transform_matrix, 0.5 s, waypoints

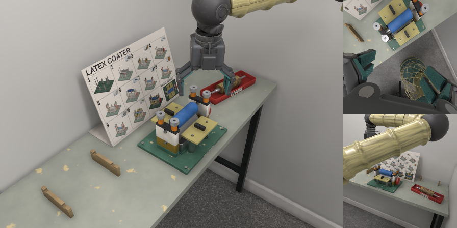R 603 -273 314, 0 0 -100, -92 -39 0, 112. Base. Camera 432 397 792, 29 -72 -63, -93 -37 0
matrix: 0.393 -0.920 0.000 0.603 -0.920 -0.393 -0.004 -0.273 0.004 0.001 -1.000 0.314; gripper: 0.112
base: 0.000 0.000 0.000

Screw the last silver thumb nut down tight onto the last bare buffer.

done
